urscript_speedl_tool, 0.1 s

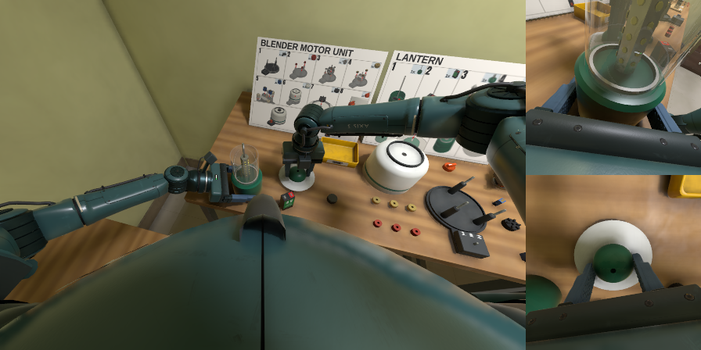R 112 520 375, 0 100 0, 100 0 1, 56. L -44 526 334, 91 38 17, 19 0 -98, 90. Base. Head 0 55. Camera 551, 0 82 57, 100 0 0

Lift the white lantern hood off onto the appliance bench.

speedl(in_tool([-0.002, -0.002, 0.015, 0.00, 0.00, 0.00]), a=5) # right
rq_move(135) # right
speedl(in_tool([0.000, 0.000, 0.000, 0.00, 0.00, 0.00]), a=5) # left
rq_move(69) # left
set_base([0.000, 0.000, 0.00])
set_head([0.00, 0.00])
